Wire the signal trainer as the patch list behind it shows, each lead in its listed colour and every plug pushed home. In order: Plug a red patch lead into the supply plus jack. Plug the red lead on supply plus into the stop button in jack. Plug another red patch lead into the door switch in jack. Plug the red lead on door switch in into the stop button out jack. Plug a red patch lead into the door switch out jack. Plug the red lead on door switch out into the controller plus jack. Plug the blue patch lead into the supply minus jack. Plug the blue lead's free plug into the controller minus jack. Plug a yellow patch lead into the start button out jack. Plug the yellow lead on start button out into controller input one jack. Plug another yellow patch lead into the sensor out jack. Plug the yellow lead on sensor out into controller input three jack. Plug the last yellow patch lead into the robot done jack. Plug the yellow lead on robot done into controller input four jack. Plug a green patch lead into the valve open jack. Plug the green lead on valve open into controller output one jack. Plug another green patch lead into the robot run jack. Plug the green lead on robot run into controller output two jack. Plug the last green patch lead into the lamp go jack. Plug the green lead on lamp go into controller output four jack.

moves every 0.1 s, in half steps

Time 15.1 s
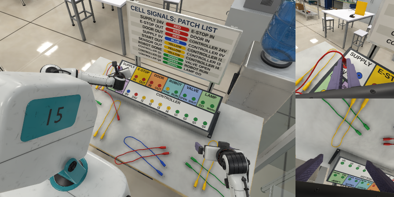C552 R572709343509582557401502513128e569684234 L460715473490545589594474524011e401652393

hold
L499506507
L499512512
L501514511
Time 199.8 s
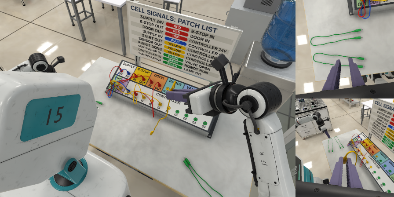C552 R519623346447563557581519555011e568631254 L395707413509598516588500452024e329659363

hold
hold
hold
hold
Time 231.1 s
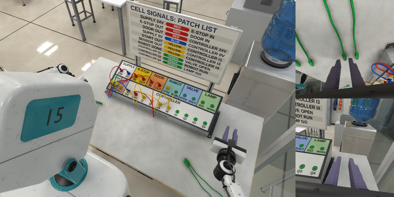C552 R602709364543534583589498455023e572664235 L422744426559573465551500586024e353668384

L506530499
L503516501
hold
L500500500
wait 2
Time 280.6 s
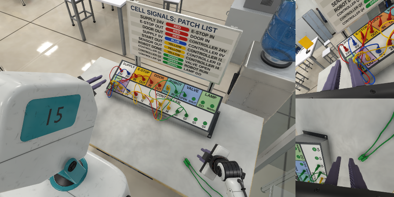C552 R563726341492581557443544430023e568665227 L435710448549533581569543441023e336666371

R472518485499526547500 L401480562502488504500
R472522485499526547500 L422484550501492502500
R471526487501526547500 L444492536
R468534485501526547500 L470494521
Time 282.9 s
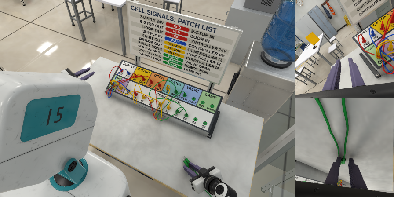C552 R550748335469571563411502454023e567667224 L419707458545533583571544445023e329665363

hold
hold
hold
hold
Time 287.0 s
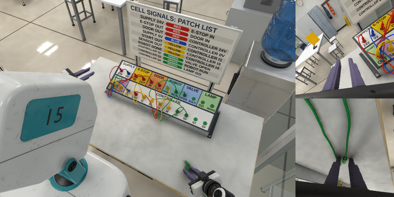C552 R549749331471572563410502456023e564667220 L419707458545533583571544445023e329665363

hold
hold
R500500500500500500477
hold
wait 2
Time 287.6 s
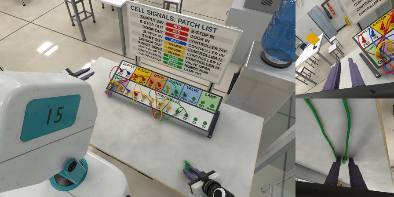C552 R549749331471572563410502456021e564667220 L419707458545533583571544445023e329665363

hold
hold
R502484504
R504458507
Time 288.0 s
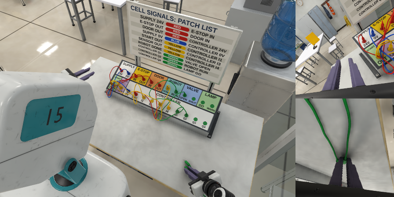C552 R549747331471572563410502456011e564667220 L419707458545533583571544445023e329665363

R508434521499498494500
R511422539496492482500
R514426551490486471500
R517442556488482461500
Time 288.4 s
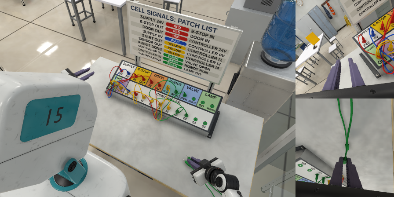C552 R552732338477578558414511451010e567666224 L419707458545533583571544445023e329665363

R517454556487482455500
R517458556488482453500
R518460558488480453500e525466601
R519464557486480453500e519460602
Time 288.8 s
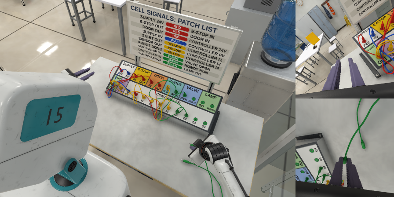C552 R555723351498588548430533437011e574660245 L419707458545533583571544445023e329666363

R521466556486482453500e510460602
R519470557486482453500e501460602
R520472559486480453500
R521472561488480453500
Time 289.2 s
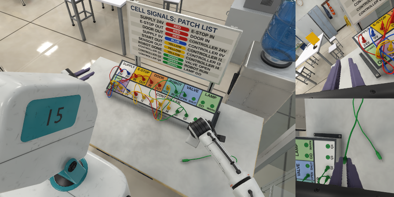C552 R561717363523589539455546423011e575651267 L419707458545533583571544445023e329666363

R520474564488480453500
R518478563486480453500
R518480564486480453500
R519478566488480453500e461476584
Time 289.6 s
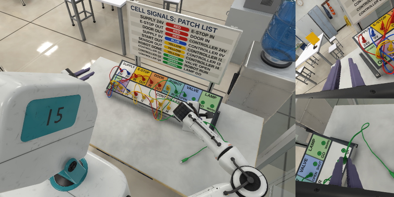C552 R566712377548580536485548414011e569646288 L419707458545533583571544445023e329666363

R519482566488480453500e457478579
R522486567486480453500
R525492568486480453500
R526498570488480453500
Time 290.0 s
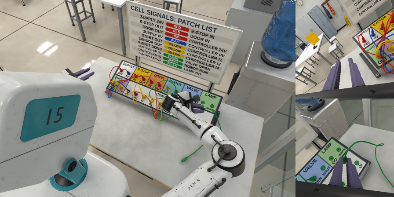C552 R571708392569563537514538409011e559643305 L419707458545533583571544445023e329666363

R526508572489482459500
R526520574490484467500
R524534566494488479500 L500500500
R519546547
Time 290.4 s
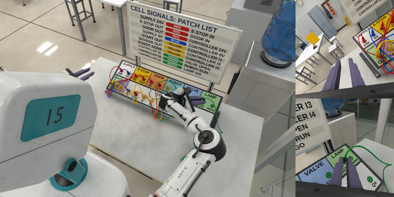C552 R577712408579546541533525409011e550649317 L419707458545533583571544445023e329666363

R512538525
R506520508
hold
hold
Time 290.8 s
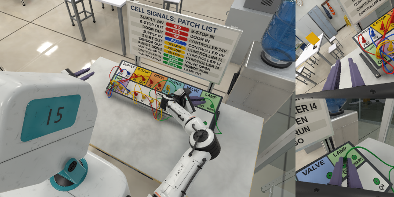C552 R579717411578546542534525409011e548653319 L419707458545533583571544445023e329666363

hold
hold
hold
R500500500
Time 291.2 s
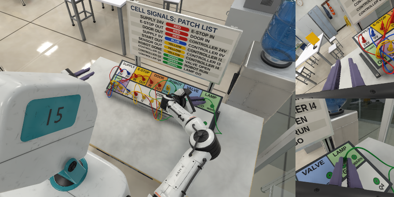C552 R579717411578546542534525409011e548653319 L419707458545533583571544445023e329666363

R501502502
R501508506e489498510
R500512509e489502510
R502512508
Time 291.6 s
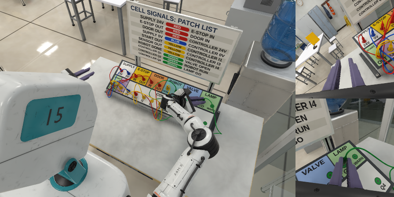C552 R579718412578546542533525409011e547654320 L419707458545533583571544445023e329666363

R504514507
R502516508
R502520508
hold
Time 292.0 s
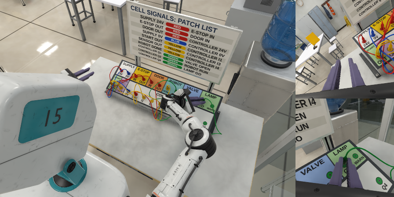C552 R579720413579546541533525409011e546656322 L419707458545533583571544445023e329665363

hold
hold
hold
hold
R503518510
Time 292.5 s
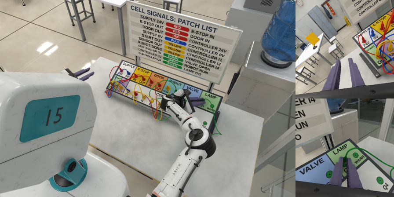C552 R580721413579546541533525409011e546656322 L419707458545533583571544445023e329666363

R506528513
R508542516
R507554519
R504556518
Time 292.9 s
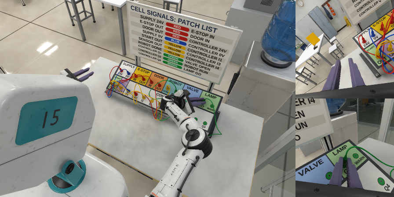C552 R581721413581542540532525409011e544659323 L418706457545532583571544445023e329665363

R504552516
R500536509
R497518504
R497514504
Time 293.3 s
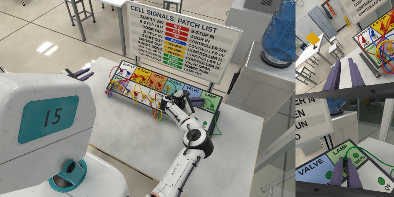C552 R580722413580544541533525409011e545658322 L419707458545533583571544445023e329666363

hold
hold
R500514504499498503500
R500514504499498503514
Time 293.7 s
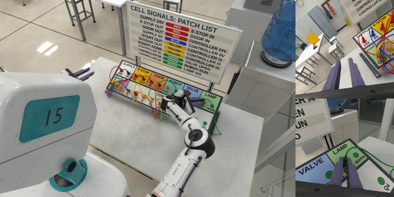C552 R580722413579545541533525409011e546658322 L419707458545533583571544445023e329666363

R500514504499498503507
hold
hold
hold
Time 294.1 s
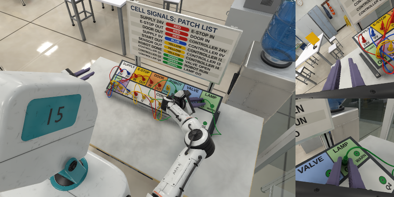C552 R580724414579546541533525409018e546658322 L419707458545533583571544445023e329666363

hold
R499496498
R496490497
R496484496
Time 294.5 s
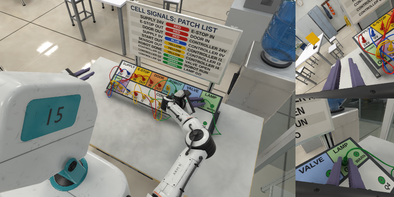C552 R580722413578546542534525409018e546658322 L419707458545533583571544445023e329666363

R497488495
R499496498
hold
hold
R500502500500500500482
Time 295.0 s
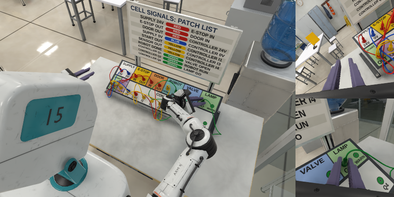C552 R579721413579546542533525409018e547656321 L419707458545533583571544445023e329666363

hold
R500500500
hold
hold
hold
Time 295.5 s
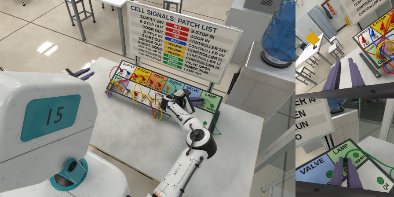C552 R580721413579546542533525409011e547656321 L419707458545533583571544445023e329666363

R500502500
R502510504
R504522509
R506536513
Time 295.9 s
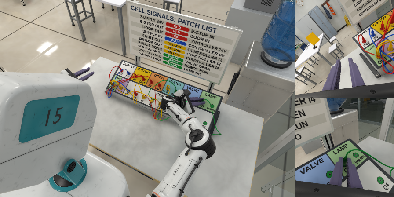C552 R580722413579545541533525409011e546658322 L419707458545533583571544445023e329665363

R508544516
R508546516
R507544514
R502524508e508494494
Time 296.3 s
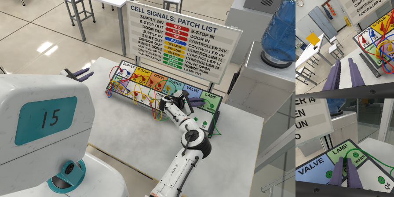C552 R580722413581542540532525409011e544660323 L419707457545532583571544445023e329665363

R497506504e512476488
R496502502e509484491
hold
hold
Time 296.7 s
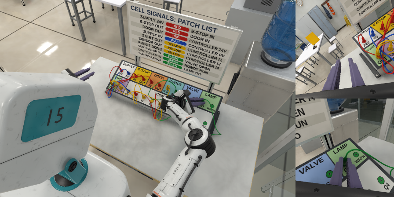C552 R580722413579546541533525409010e546657322 L419707458545533583571544445023e329666363

hold
R497502504501498502515
R496502502501498502513
hold
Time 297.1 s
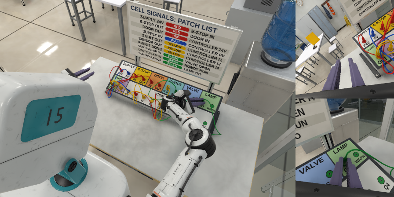C552 R580722413579546541533525409010e546657322 L419707458545533583571544445023e329666363

hold
hold
hold
R497498499
R478486486
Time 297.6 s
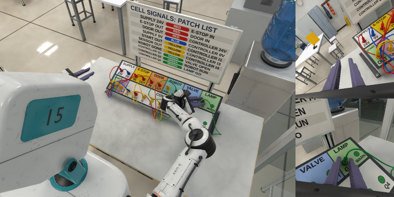C552 R579722413578546542534525409023e546657322 L419707458545533583571544445023e329666363

R454472474
R435460463498500501500
R430458452494498505500
R445472438483492520500
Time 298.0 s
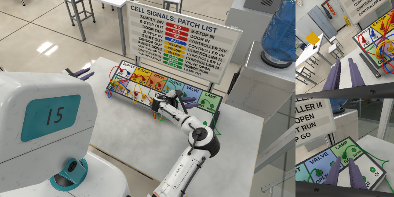C552 R566714406577548542534524409023e548649319 L419707458545533583571544445023e329666363

R464492426471488532500e548454439
R477504427468484538500e550464430
R479510430467482541500
R481514434465482542500
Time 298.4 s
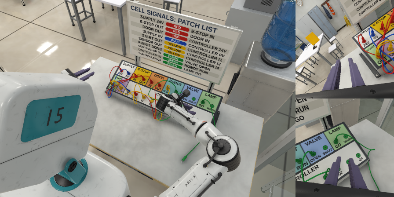C552 R559714389556575536540514409023e558642304 L419707458545533583571544445023e329666363

R485518434463482543500
R489522436465480542500
R491524437465480542500
R493524436465482542500
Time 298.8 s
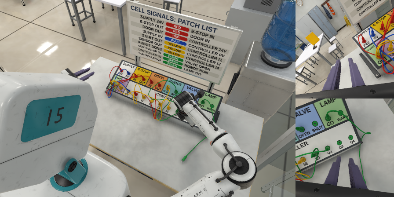C552 R556718375525595519551504414023e566644294 L419707458545533583571544445023e329666363

R493526436465482542500
R493530436465482542500
R493532436467482541500e505528506
R491536437466482539500e500530513
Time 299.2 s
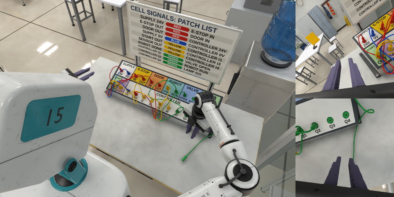C552 R555724360492600494562500421023e568650292 L419707458545533583571544445023e329666363

R489542441466482539500e495538525
R486552444468482538500
R485560447472484534500
R487560460481490520500
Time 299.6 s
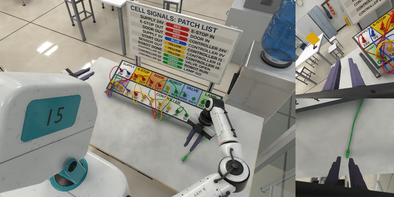C552 R552735348467589469571502430023e567661297 L419707458545533583571544445023e329666363

R491552478493496508500
R497530490498498501500
R501510497
hold
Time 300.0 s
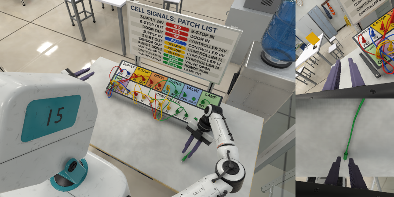C552 R550742344465586464573502432023e566665298 L419707458545533583571544445023e329666363

R500500500
R499504498
R496518491498500501500
R492532484497502504500
